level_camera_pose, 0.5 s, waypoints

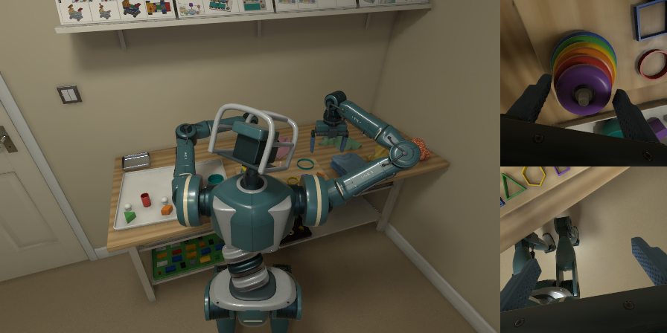R 304 620 970, 0 100 0, 100 0 -1, 110. L -6 795 1171, 0 100 0, -27 0 -96, 75. Base. Camera 909, -1 59 81, 100 1 0
R576655492500600500600500499110 L499699543500600500473500404075 B500500500

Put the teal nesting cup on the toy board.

L499688543
